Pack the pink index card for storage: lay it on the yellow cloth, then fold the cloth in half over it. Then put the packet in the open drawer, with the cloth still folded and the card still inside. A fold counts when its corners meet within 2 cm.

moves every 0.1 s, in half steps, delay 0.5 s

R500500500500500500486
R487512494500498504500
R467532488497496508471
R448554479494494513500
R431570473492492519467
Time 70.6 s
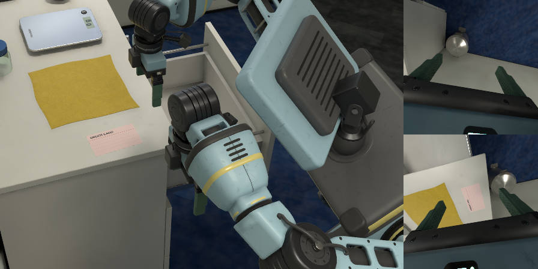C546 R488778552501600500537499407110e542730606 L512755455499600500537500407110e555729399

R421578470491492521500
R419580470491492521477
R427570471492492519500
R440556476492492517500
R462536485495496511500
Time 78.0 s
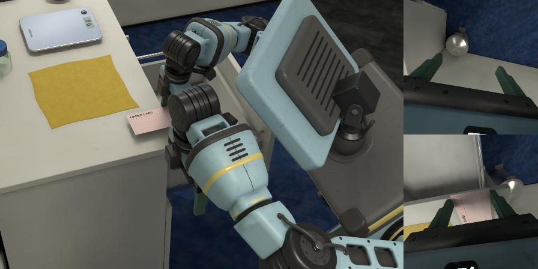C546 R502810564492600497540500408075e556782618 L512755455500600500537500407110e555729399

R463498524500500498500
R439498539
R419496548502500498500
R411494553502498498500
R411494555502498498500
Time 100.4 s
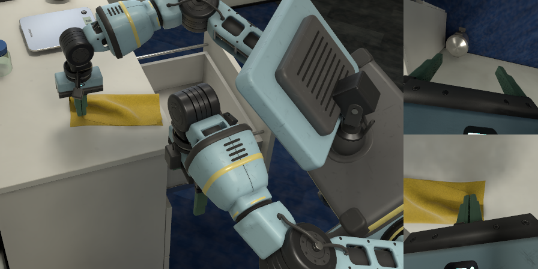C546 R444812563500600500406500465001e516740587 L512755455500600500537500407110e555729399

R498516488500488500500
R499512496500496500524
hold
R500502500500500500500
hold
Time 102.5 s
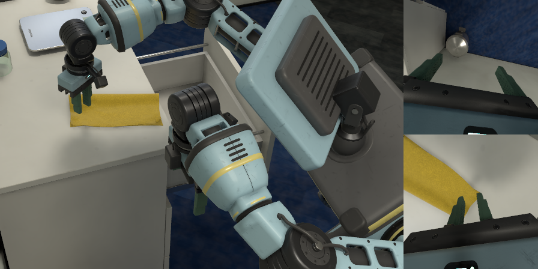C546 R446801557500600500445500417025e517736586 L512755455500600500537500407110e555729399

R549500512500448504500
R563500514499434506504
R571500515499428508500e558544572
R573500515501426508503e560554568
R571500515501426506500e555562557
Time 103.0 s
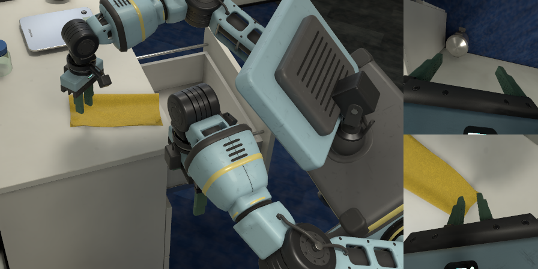C546 R450800558498600500455499411029e520737590 L511755455500600500537500407110e555729399

R571502513501426506503
R573502513499426506500
R571500513499428506500
R557500511500442504500
R539502509501458504500
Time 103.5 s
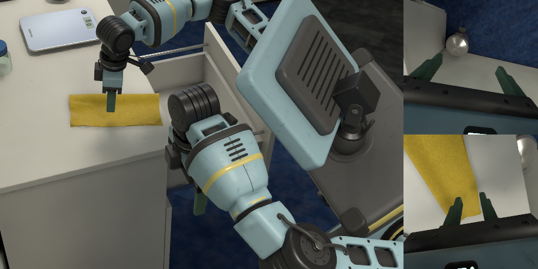C546 R468800561492600496520498402036e535749608 L512755455500600500537500407110e555729399

R522502505502478500500
hold
hold
R500500500
R502502500500500500500
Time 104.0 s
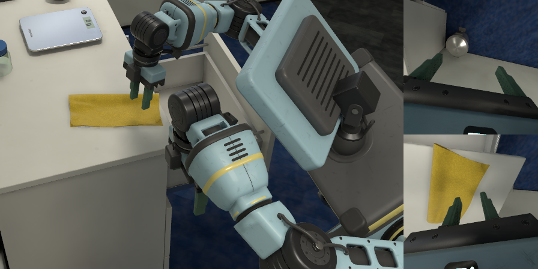C546 R484800564490599490571500429039e547768616 L512755455500600500537500407110e555729399

R512514498502494498500
R523530493507486495500
R532542488511482491500
R536546486511480489500
R533544490511482491500
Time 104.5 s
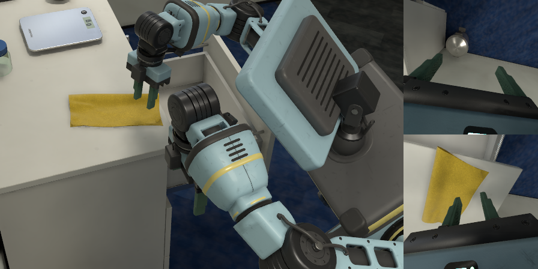C546 R485801564491599490573500431039e547768616 L512755455500600500537500407110e555729399

R527540493509486493500
R515528496504492497500
R504518499
hold
hold
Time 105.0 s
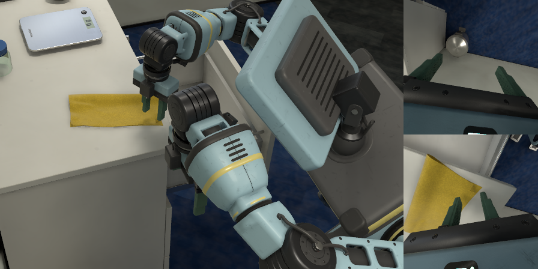C546 R493811562498600498582500443039e548770616 L512755455500600500537500407110e555729399

R500502500
hold
hold
R502500498
R504498497
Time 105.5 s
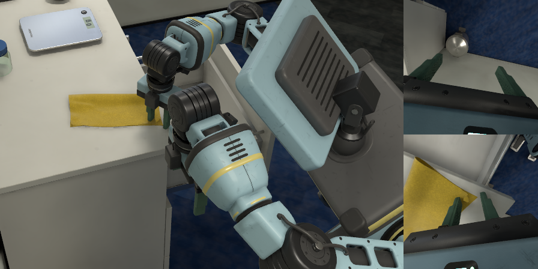C546 R495815561500600500584500446039e548770616 L512755455500600500537500407110e555729399

R506498497
R507498495
R507496495
R509494495
R509494495
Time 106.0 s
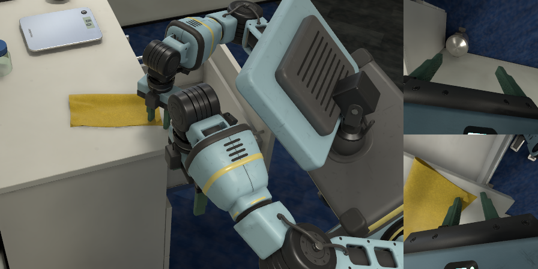C546 R495815561500600500584500446039e548770616 L512755455500600500537500407110e555729399

R509494495
R509496493
R511498493
R511496493
R509492493
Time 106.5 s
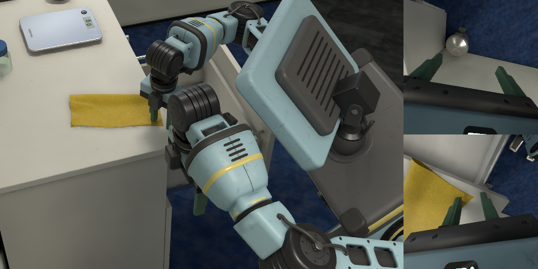C546 R497814560500600500584500446039e548771616 L512755455500600500537500407110e555729399

R507480495
R504468499
R502476500
hold
hold
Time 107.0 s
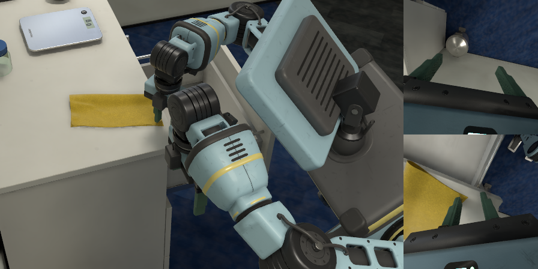C546 R500812558500600500584500446039e548771616 L512755455500600500537500407110e555729399

hold
R485504510
R471510519
R476522515
R489532507
R500526500
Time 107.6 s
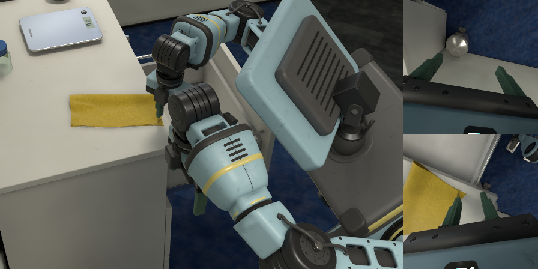C546 R501808558500600500584500446039e548770616 L512755455500600500537500407110e555729399

R504514497
R509506493
R511502491
R513500492
R513500494
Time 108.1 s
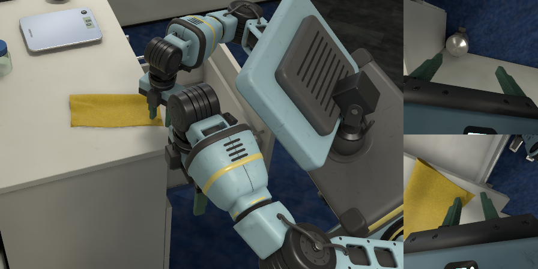C546 R496814560500600500584500446039e548770616 L512755455500600500537500407110e555729399

R511500493
R509502493
R505508495
R502510498
R502506500
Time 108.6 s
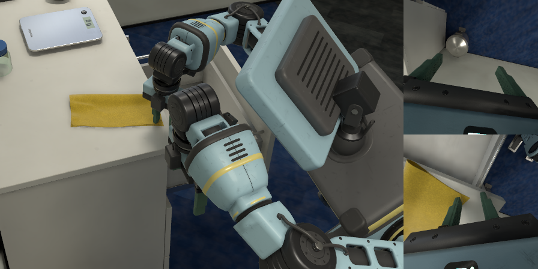C546 R499814559500600500584500446039e548771616 L512755455500600500537500407110e555729399

R502504500
R502492500
R498474500
R475452503
R455440505
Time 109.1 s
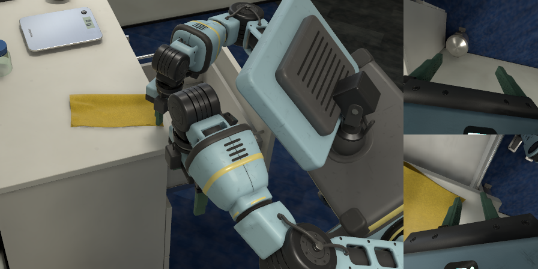C546 R501815558499600500584501446039e549772616 L512755455499600500537500407110e555729399

R466458502
hold
hold
hold
R500500500
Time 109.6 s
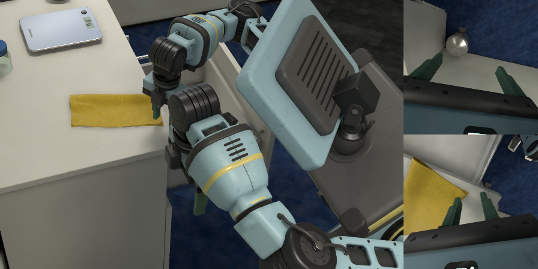C546 R497808558500600500584500446039e547769616 L512755455500600500537500407110e555729399

R500492500e502492500 L500490500e498498502
R500476502e502476500 L502476500e498492504
R500460500e502462500 L502462502500500502500e497480506
R500452500e502454500 L502452500e501472510
R498454500500500502500e502454500 L500452500e501468510
R500458500e504454500 L500456500e501466508
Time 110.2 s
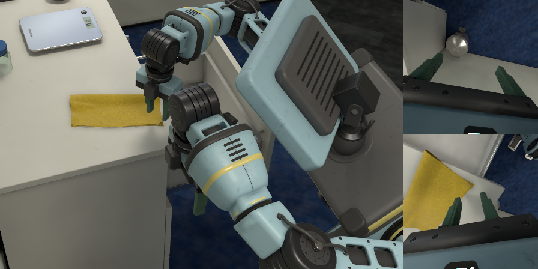C546 R494804558500600500584500446039e544763615 L512755455500600500537500407110e555729399

R500456500e504448500 L500458500e503464506
R500454500e504444500 L500456500e503460506
R500456500e504440500 L500456500e503460506
R500456500e504436500 L500454500e505458507
R500456500e504436500 L498458500e505460507
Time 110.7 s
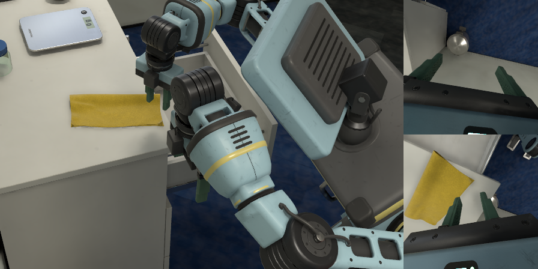C546 R494793558499600500584501446039e545751615 L512743456499600500537501407110e555721401

R500464500e506434499 L498466500e503466504
R500478502500500498500e506436499 L498478500e502474500
Re502460498 L498494498500500498500
R500500500
hold
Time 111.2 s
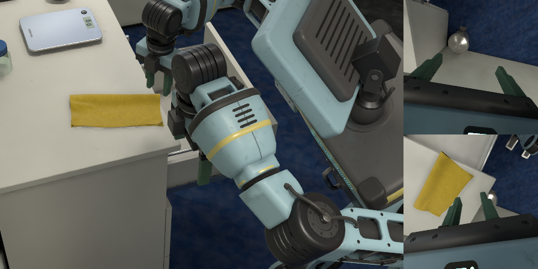C546 R494782558499600500584501446039e545738615 L512732456499600500537501407110e556712403

hold
hold
R487510504501492506503
R472524511504484515507
R451540518507472527500
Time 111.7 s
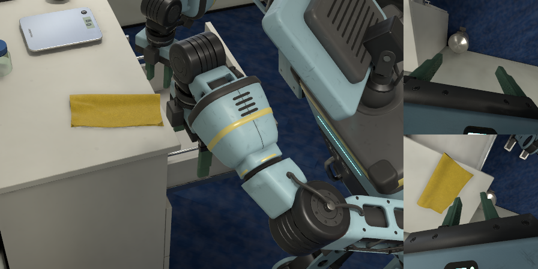C546 R494777558500600500584500446039e546726615 L511728455500600500537500407110e557707403

R436552526509462537504
R426558527511458544500
R424560527513456544504
R424560527513456544500
R430556526511458542500
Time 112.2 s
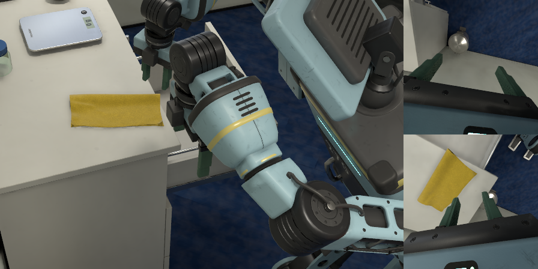C546 R490781560492600502588507454046e547731616 L511728455500600500537500407110e557707403

R447542520510468533500
R464526514507478523500
R481512506502488512500 L500500500
R494504501
R500500500500500502500
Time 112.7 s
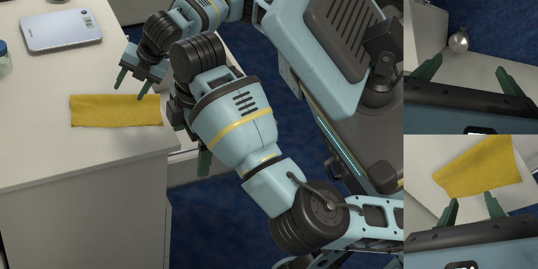C546 R471797566455589499589545492054e555760616 L511728455500600500537500407110e557707403

hold
R500500500
R500502500
R500514500
R500530500
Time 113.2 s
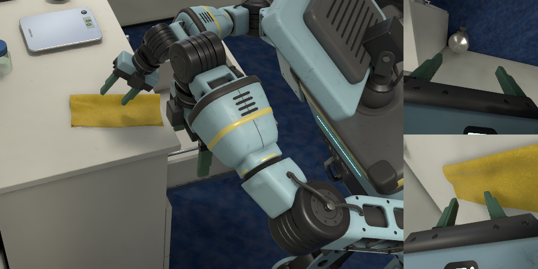C546 R464802569443582495582557507054e558764616 L512728455500600500537500407110e557707403

R498536500
R498536502
R500526500
R502516500
R500508500
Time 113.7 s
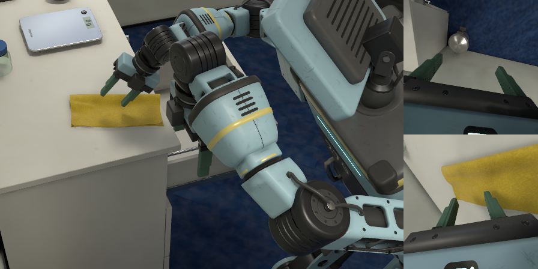C546 R464805569443582495582557507054e559765615 L512728455500600500537500407110e557707403

R500508500
R500508500500500498503
hold
hold
hold
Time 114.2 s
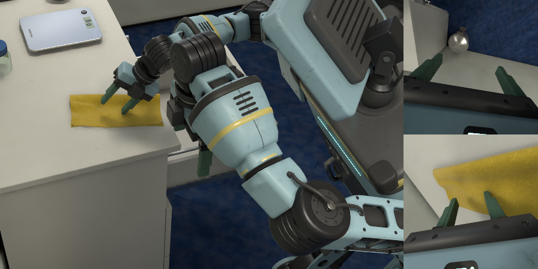C546 R464810569442582495581558507053e559767615 L512728455500600500537500407110e557707403

hold
R503510504500498500500
R509510509500496500500
R516510518500490498500
R519510525500486498500
R523510529500484498500
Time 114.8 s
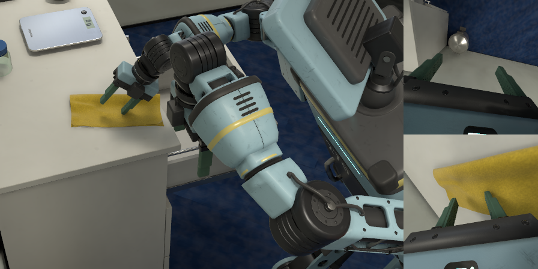C546 R464810569443582495582557507055e559766615 L512728455500600500537500407110e557707403

R524510531500482498500
R526510533500482498500
R526510533502482500500
R524510533502482500500
R522510531500484498500
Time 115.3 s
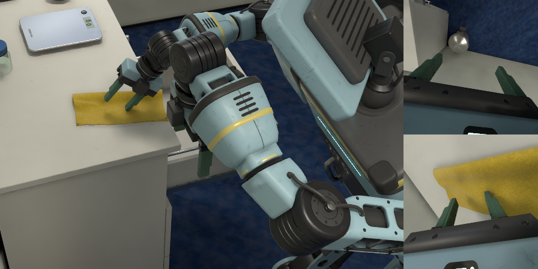C546 R467810573443582489580558514055e566768616 L512728455500600500537500407110e557707403

R517512524500488498500
R512512516500492498500
hold
hold
hold
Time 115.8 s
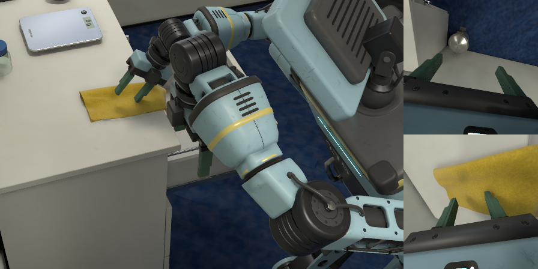C546 R473810581445581480577558527055e576770618 L512728455500600500537500407110e557707403

hold
hold
hold
hold
hold
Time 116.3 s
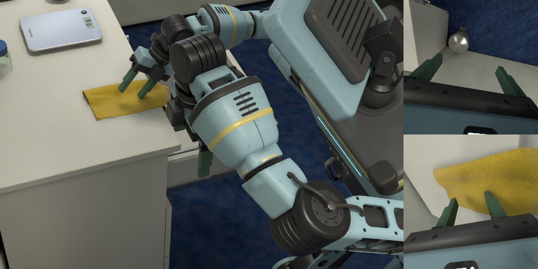C546 R475810583446581478576558530055e577770618 L512728455500600500537500407110e557707403

hold
R503502504
R505490505502500498506
R515476506500500504500
R529464508495500511516
R556470517492500519500
R579478528491500527517
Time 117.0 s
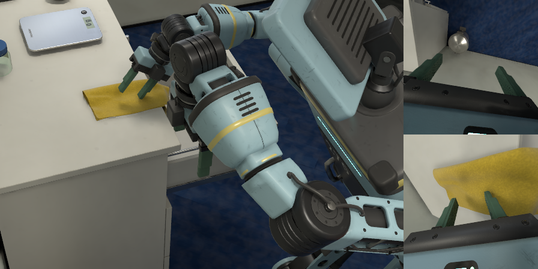C546 R475810583446582478576558530056e578770618 L512728455500600500537500407110e557707403

R591484533488500533500
R591488531488498535510
R573506525488500533500
R552526519488500531500
R529538510489500523500
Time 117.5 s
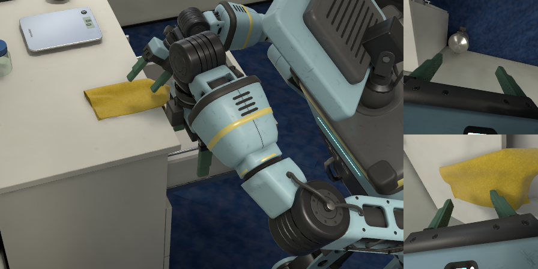C546 R486803587436573475568569526090e596778614 L511728455500600500537500407110e557707403

R513536506492500515500
R504520502497500508500
hold
R500502500
hold
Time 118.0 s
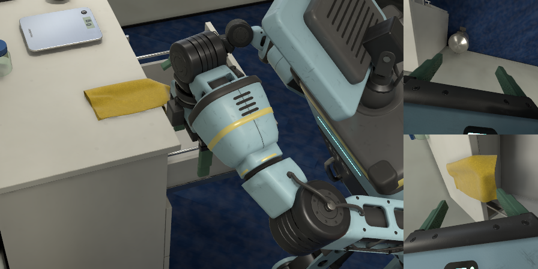C546 R503806593419549468546587518100e623788596 L512728455500600500537500407110e557707403

R500504500500500502503
R496516498497500508500
R490530497495500511500
R479538491494500513500
R466540486494500513500
R452530482497500510500
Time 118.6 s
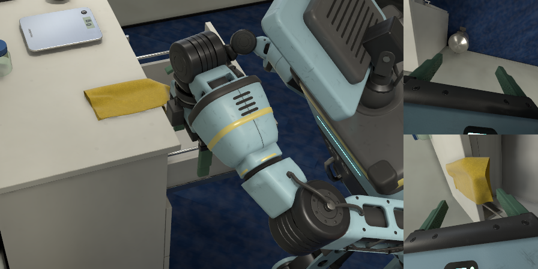C546 R504808593417546467542589517100e624790593 L512728455500600500537500407110e557707403

R444518479
R444510479
R448510481
R458508485
R469506488
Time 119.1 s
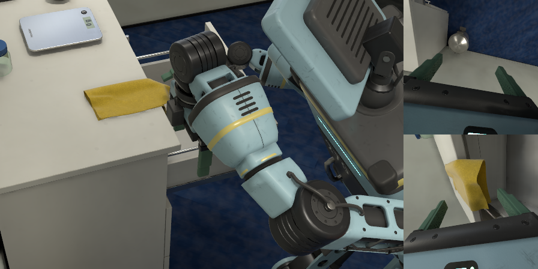C546 R498817591413535465532594512103e617800586 L512728455500600500537500407110e557707403

R485502494
hold
hold
R512494503500500500491
R521490507500500500479
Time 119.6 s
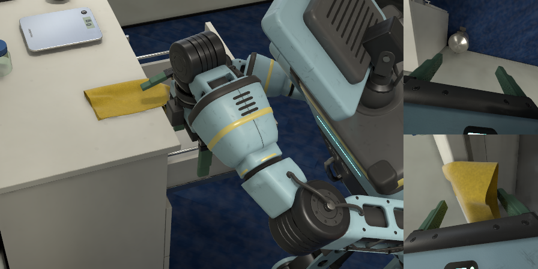C546 R485820586413534465532594512103e607803587 L511728455500600500537500407110e557707403

R525490509
R523492509500500500485
R519492508
R517492506500500500481
R515488506
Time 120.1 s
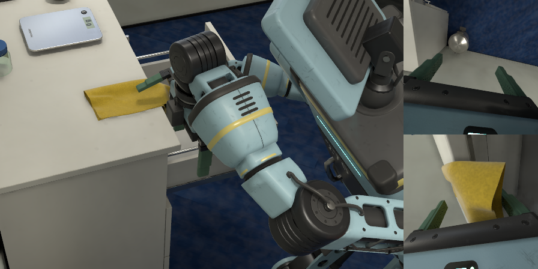C546 R484819586413534465532594512098e607803588 L511728455500600500537500407110e557707403

R512484503500500500478
R508482503
R506482503500500500480
R506482503
R504482500500500500482
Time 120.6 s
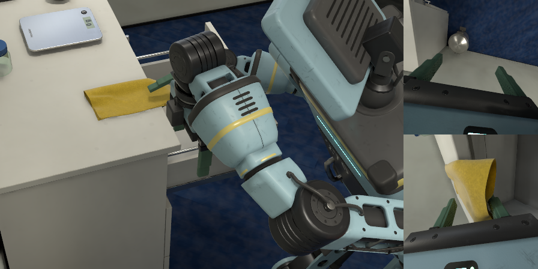C546 R491817588413534466532594512050e613800588 L512728455500600500537500407110e557707403

R502482500
R500486500
R500488500
R498490500
hold
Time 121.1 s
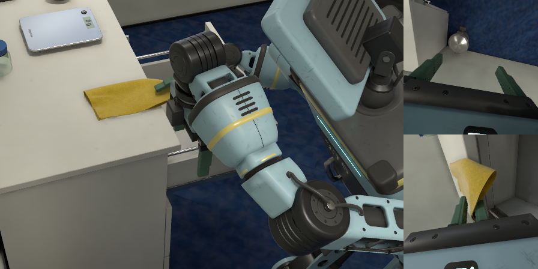C546 R493812589413534466532594512009e615798589 L512728455500600500537500407110e557707403

hold
hold
hold
hold
hold
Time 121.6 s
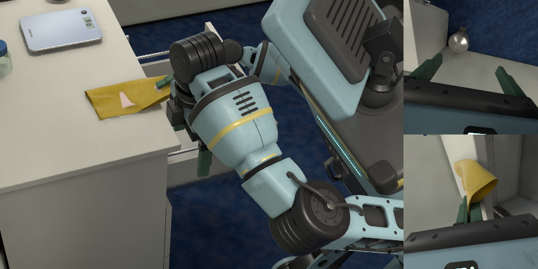C546 R492808589412534466532594512003e615798590 L512728455500600500537500407110e557707403

R500494500
R498488498502500496500
R494480497506498487500
R489474495509498477500
R483468492512500467500e457452567
R479462491515500458500e432442578
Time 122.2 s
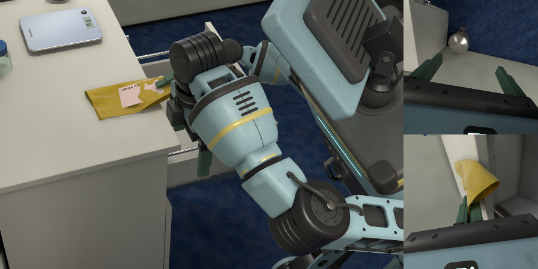C546 R492808589413534466532594512003e615798590 L512728455500600500537500407110e557707403

R475462491518500452500
R471464490520502450500
R467468488520502450500
R466470486520500450500
R466468486518500452500
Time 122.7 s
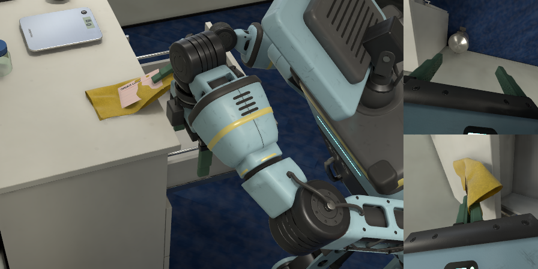C546 R489800587424557469553582521003e605787605 L512728455500600500537500407110e557707403

R466464486518500456500
R466458486515500462500
R466452486512500465500
R469446486512506471500
R473440487509512477500
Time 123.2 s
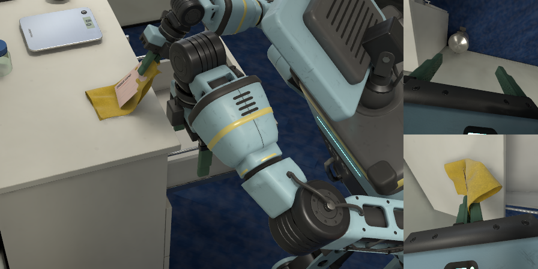C546 R480792584458589483583545533003e573761620 L512728455500600500537500407110e557707403

R481436490504524482500
R489434493501536488500
R493434495501542492500
R495438495500542496500
R497454496500534498500
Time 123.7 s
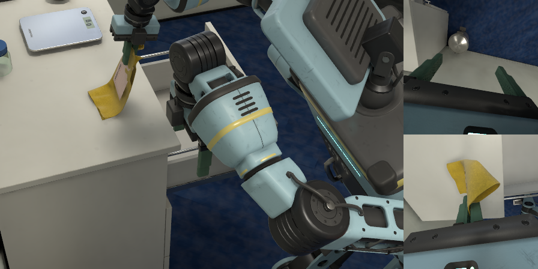C546 R472779580486599495594514532003e548736616 L511728455500600500537500407110e557707403

R498472498500522498500
R500486500500510498500
hold
hold
hold
